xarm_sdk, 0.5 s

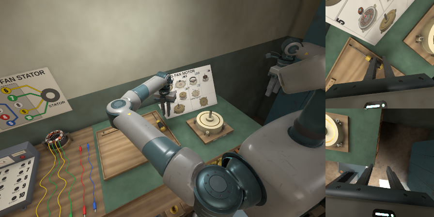R 398 -469 223, 0 0 -100, 0 -100 0, 52. L 672 87 99, 0 0 -100, -71 -70 0, 22. Base. Camera -31 391 775, 72 -29 -63, -43 -90 -8
right.set_servo_cartesian([397.6, -469.5, 222.6, -179.9, 0.0, 0.0])
right.set_gripper_position(343)
left.set_servo_cartesian([672.0, 87.4, 99.3, 179.8, 0.0, -45.3])
left.set_gripper_position(144)
base.move(0.0, 0.0, 0.0)

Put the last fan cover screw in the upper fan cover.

right.set_servo_cartesian([397.7, -469.3, 222.6, -180.0, 0.0, 0.0])
left.set_servo_cartesian([713.7, 220.6, 90.2, 180.0, 0.2, -45.3])
base.move(0.0, 0.1, 0.0)
